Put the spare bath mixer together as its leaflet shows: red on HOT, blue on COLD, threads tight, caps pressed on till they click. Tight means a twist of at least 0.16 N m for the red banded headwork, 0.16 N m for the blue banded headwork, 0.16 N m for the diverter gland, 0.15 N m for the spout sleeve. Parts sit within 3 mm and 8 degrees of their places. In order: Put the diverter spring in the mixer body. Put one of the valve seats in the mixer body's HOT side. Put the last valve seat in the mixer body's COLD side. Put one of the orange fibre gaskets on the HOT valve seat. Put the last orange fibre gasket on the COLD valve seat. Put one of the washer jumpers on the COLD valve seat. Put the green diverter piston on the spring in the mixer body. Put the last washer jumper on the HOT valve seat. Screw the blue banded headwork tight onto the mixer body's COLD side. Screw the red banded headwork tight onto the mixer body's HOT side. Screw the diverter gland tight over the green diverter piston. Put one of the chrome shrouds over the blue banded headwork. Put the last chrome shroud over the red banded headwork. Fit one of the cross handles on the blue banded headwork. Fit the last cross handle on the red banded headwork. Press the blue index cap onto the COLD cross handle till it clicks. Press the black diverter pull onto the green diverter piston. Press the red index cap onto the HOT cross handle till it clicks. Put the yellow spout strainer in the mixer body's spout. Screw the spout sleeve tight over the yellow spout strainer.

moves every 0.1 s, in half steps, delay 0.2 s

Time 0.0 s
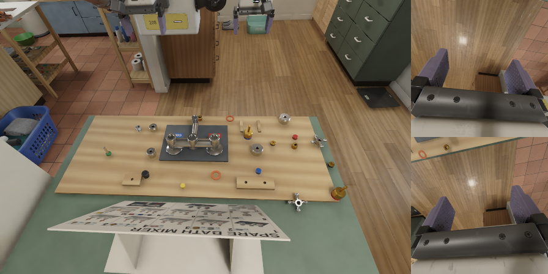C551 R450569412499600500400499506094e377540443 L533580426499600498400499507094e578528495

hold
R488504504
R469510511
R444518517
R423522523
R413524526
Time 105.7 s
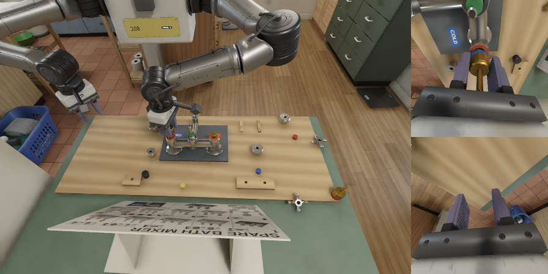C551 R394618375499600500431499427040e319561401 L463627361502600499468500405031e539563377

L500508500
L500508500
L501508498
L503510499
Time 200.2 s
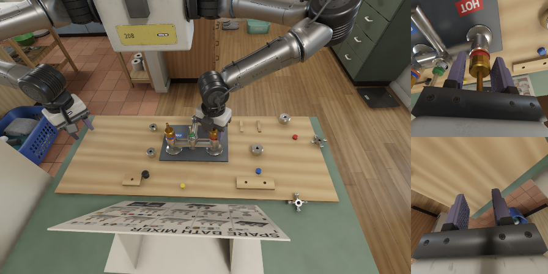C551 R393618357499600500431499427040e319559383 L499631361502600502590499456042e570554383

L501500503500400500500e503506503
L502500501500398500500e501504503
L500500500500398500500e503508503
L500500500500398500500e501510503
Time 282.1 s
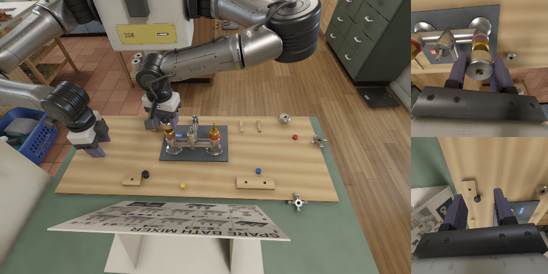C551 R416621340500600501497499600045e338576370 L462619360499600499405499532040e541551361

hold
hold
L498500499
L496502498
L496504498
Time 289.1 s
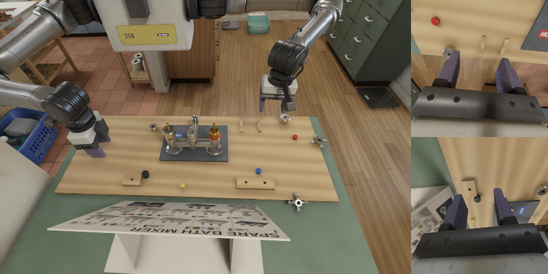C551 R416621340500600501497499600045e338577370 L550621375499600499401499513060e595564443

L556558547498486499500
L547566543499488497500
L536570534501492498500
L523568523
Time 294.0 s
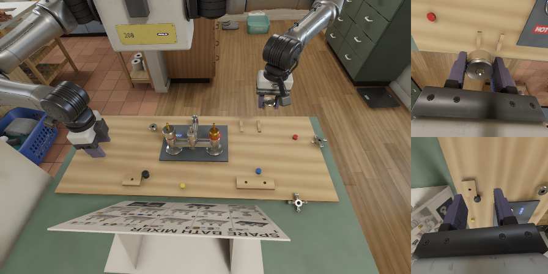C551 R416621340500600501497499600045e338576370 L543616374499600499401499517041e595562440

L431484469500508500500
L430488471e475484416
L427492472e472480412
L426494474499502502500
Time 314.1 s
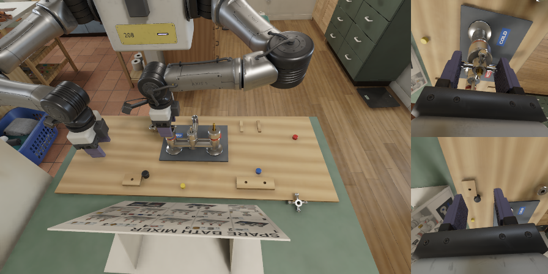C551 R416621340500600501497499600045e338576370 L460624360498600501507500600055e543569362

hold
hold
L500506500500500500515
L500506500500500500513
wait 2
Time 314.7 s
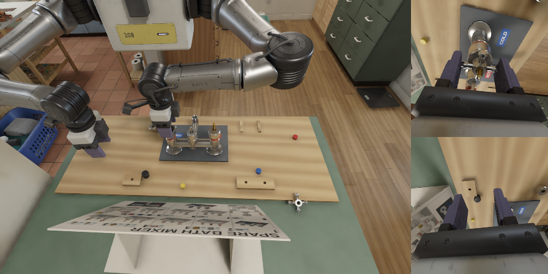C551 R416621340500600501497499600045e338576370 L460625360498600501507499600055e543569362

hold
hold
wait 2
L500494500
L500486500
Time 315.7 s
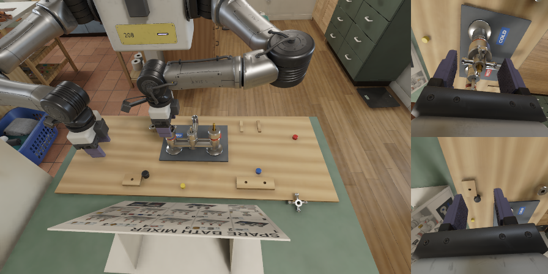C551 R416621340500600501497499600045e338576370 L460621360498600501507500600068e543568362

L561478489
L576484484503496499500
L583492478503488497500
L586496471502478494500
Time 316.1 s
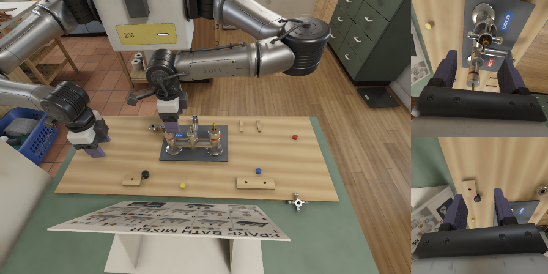C551 R416621340500600501497499600045e338576370 L469615358498600501507499600068e550563366

L587500469502472494500
L580504470504468495500
L573508470505466493500e537494535
L566508471505466493500
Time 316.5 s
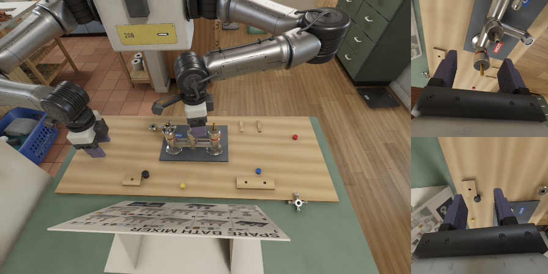C551 R416621340500600501497499600045e338576370 L488614352501600503489497599068e564562376

L562506472505466493500
L561508473505466493500
L559510473505468493500
L558512475503466493500
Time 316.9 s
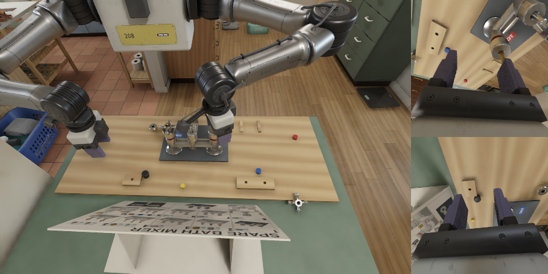C551 R416621340500600501497499600045e338577370 L503616346504600508464494593068e571561383

L556512476502466494500
L554510475504466495500
L552510474505468493500
L550514473505468493500e503498503
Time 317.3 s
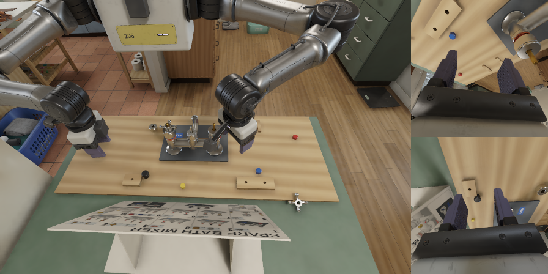C551 R416621340500600501497499600045e338577370 L516619340505599512441493581068e575562387

L550516473505466493500
L550516473503466493500
L548518473503468493500
L548520473504468495500
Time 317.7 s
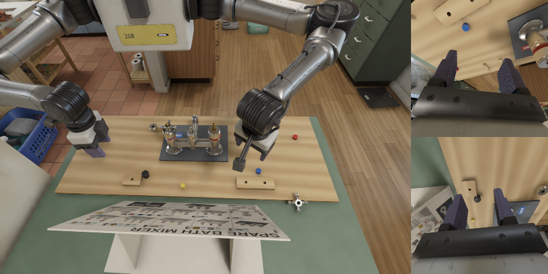C551 R416621340500600501497499600045e338577370 L527622334506598517423494563068e576563389

L549522471504466495500
L552524470505466493500
L552528468505466493500
L551530465503468493500
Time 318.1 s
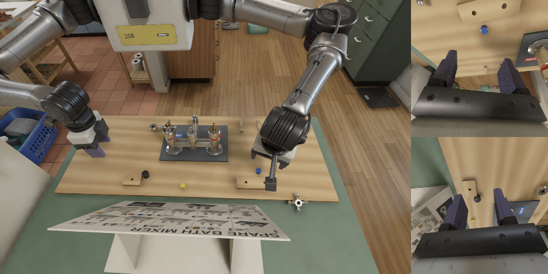C551 R416621340500600501497499600045e338577370 L539626328505597522409495541068e575564388

L552532463503468493500
L552536459502466494500e475512472
L551540456502470494500
L545546454502478494500
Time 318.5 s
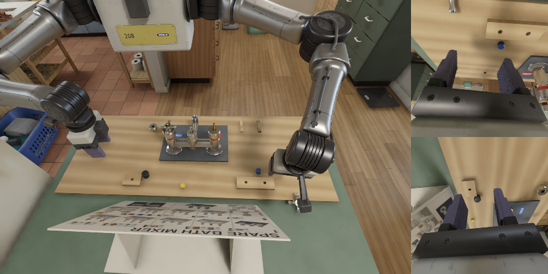C551 R416621340500600501497499600045e338577370 L551633320504596527402499517068e572568385

L536548456502486496500
L523546460501492498500
L513540469
L506534476
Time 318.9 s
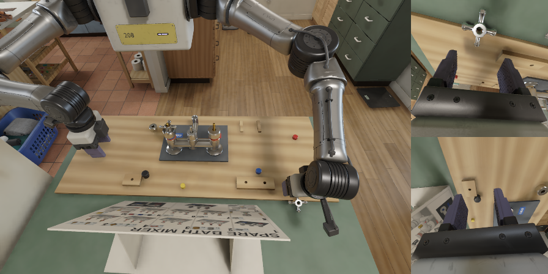C551 R416621340500600501497499600045e338576370 L560643311502595530400501502068e563573377

L502526484
L498518488
L499510493
L500504496
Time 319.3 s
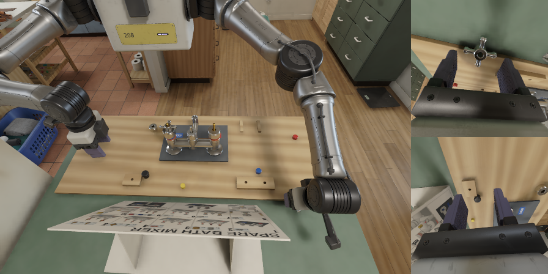C551 R416621340500600501497499600045e338576370 L561650306502595530400501501068e554579371

hold
hold
hold
L501506503
L500514504
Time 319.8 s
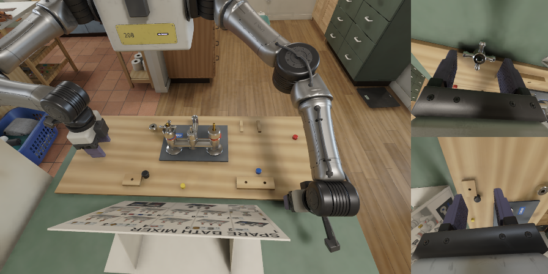C551 R416621340500600501497499600045e338576370 L561650305502596529400502502068e552580370

L500520506
L500518506
L500516504
L500512504
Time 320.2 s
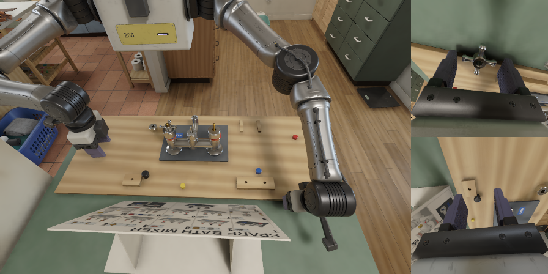C551 R416621340500600501497499600045e338576370 L561654306502596529400502502068e552581370

L501510503
L501506503
hold
hold
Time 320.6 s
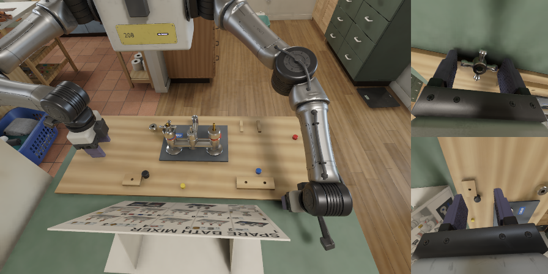C551 R416621340500600501497499600045e338576370 L561656307502596530400502502068e552583370

hold
L501500498500500500497
L501500498500500500496
L500500500500500500508
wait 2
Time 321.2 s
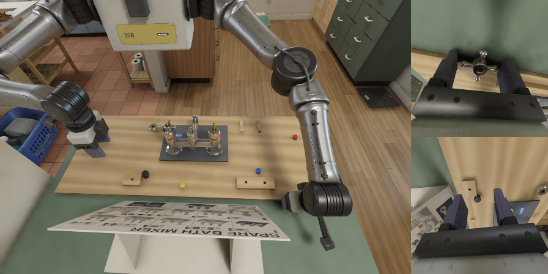C551 R416621340500600501497499600045e338576370 L561656307502596529400502501068e552583370

L500500500500500500497
hold
hold
hold
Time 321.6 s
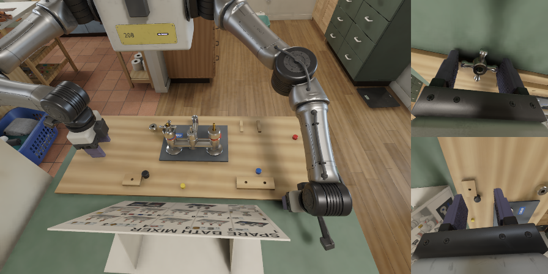C551 R416621340500600501497499600045e338576370 L561656307502596529400502502066e552583370

hold
L500500500500500500508
hold
L500500500500500500497
L500500500500500500497
hold
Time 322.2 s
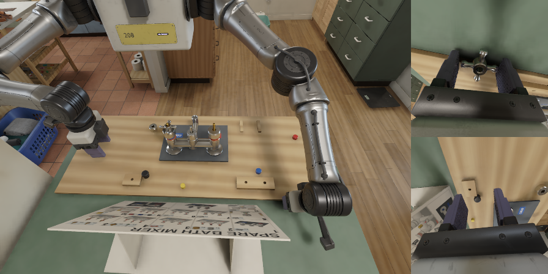C551 R416621340500600501497499600045e338576370 L561656307502596529400502502064e552583370

hold
hold
L500500500500500500497
hold
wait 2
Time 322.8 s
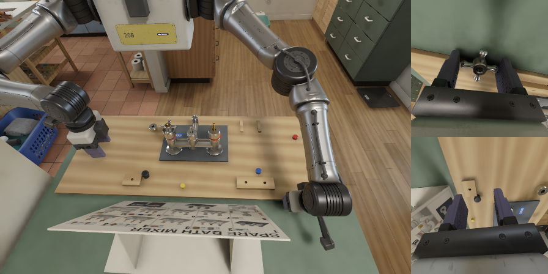C551 R416621340500600501497499600045e338576370 L561656307502596529400502502061e552583370

L500500500500500500497
hold
L500500500500500500497
hold
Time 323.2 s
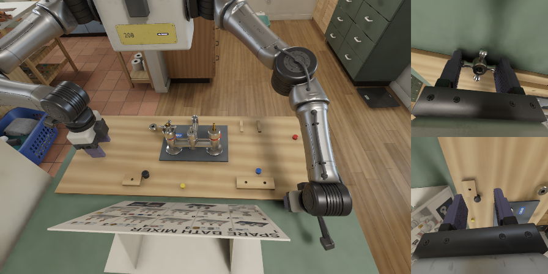C551 R416621340500600501497499600045e338576370 L561656307502596529400502502056e552583370

hold
L500500500500500500496
L500500500500500500508
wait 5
L500500500500500500505
hold
hold
hold
hold
L499494497
L500488496
L500480494
L500472494500500500505
L498462495
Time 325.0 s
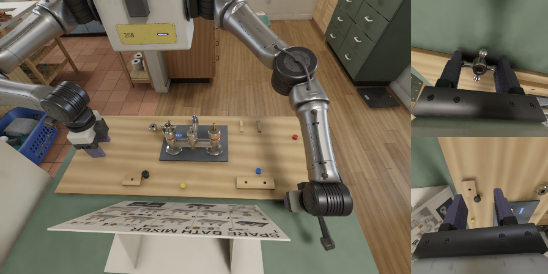C551 R416621340500600501497499600045e338576370 L561655307502596529400502502055e552582370

L496452500e521466507
L488444508
L479440515497500501500
L472444521495500502500
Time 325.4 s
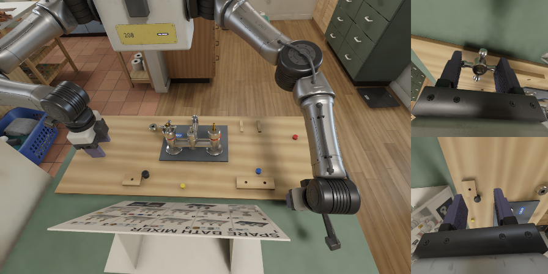C551 R415621340500600501497499600045e338576370 L561647306502596529400502502055e555578371

L465448527493500501500
L459450531491500501500
L456452533488502502500
L457456536488502502500
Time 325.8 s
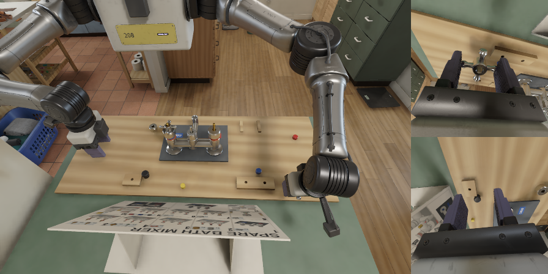C551 R416621340500600501497499600045e338576370 L555635310502597525400502502055e565570377

L458460539488500504500e535472536
L455464540486500503500e530476536
L455466540486502503500
L453468539486502503500
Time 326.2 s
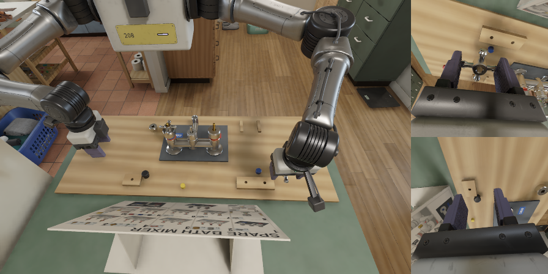C551 R416621340500600501497499600045e338577370 L546625318502599516400501503055e573564386

L452474543487500501500
L451470545487500501500
L449474544486502503500
L449478544486502503500
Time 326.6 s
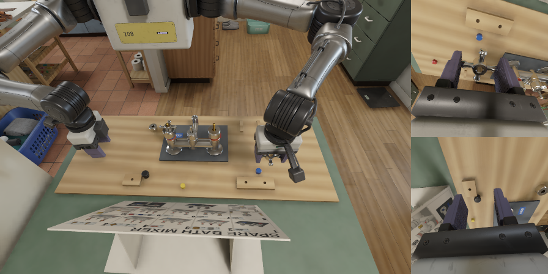C551 R416621340500600501497499600045e338576370 L535618327501600505400501503055e579561393

L449480544487502501500
L450482542487502501500
L450486542487500501500
L449488544488500502500
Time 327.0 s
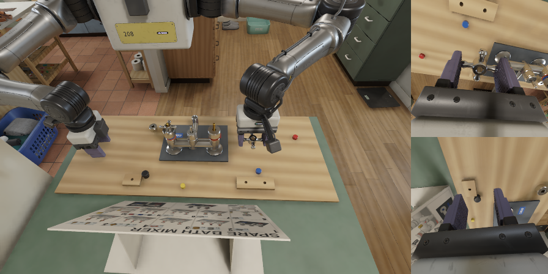C551 R416621340500600501497499600045e338576370 L524613337500600494400500504055e581560397

Re498500499 L447490543490502502500e498492495
L447496543491502501500
L450502542493500501500
L455506540
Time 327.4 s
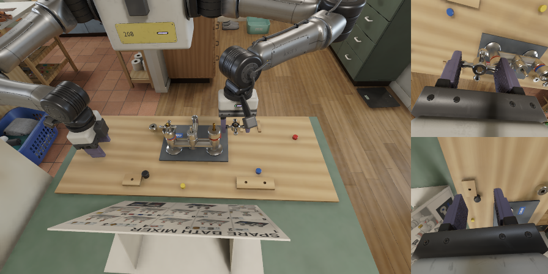C551 R416621340500600501497499600045e338576370 L513610346499599485400500505055e582559397

L462510534
L472512525
L478516517
L485514511
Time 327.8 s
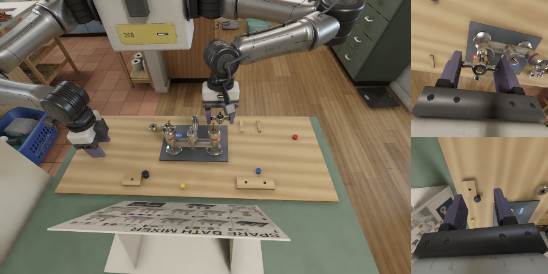C551 R416621340500600501497499600045e338576370 L504611355499598481400499505055e579560393

L491510507
L497506503
hold
hold
